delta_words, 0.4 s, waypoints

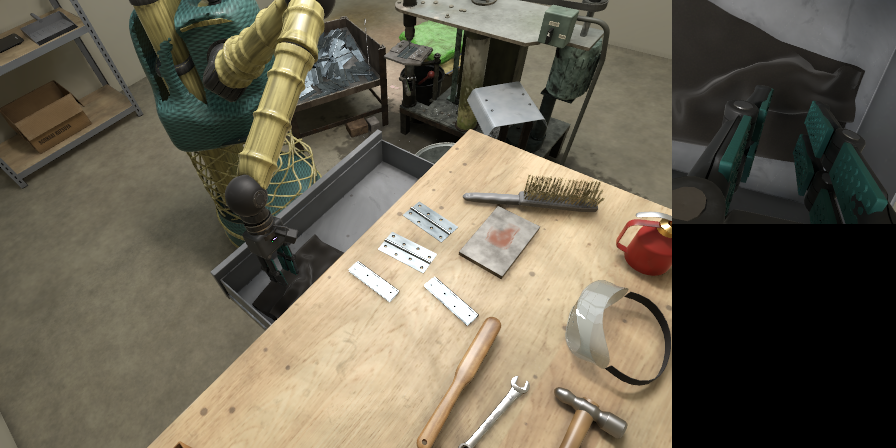R -237 841 552, 13 97 -20, -61 -8 -79, 30. Camera 1673, -10 77 63, 99 13 0

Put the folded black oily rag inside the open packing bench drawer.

R right 150 down 13 away 63 tipnear 14 tipright 22 open 3
